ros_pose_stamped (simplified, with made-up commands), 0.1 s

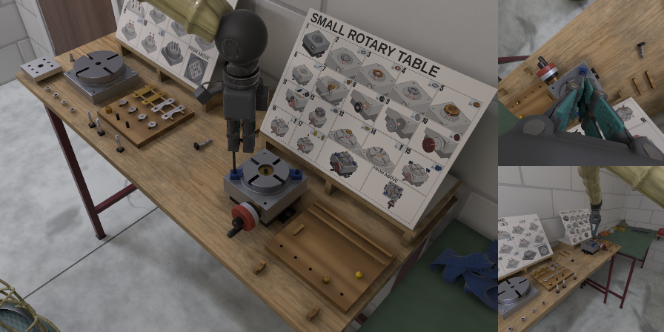R 677 -502 1039, 0 1 -100, 83 56 0, 4. Base. Camera 181 -946 1650, 53 45 -71, 65 -76 0
pose: {position: {x: 0.6771, y: -0.5022, z: 1.0392}, orientation: {x: -0.468, y: -0.884, z: -0.002, w: 0.004}}
gripper: {position: 0.0040}
base: {forward: 0.0000, left: 0.0000, turn_left: 0.000}

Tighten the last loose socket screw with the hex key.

pose: {position: {x: 0.6774, y: -0.5025, z: 1.0409}, orientation: {x: -0.456, y: -0.890, z: -0.001, w: 0.000}}
gripper: {position: 0.0000}
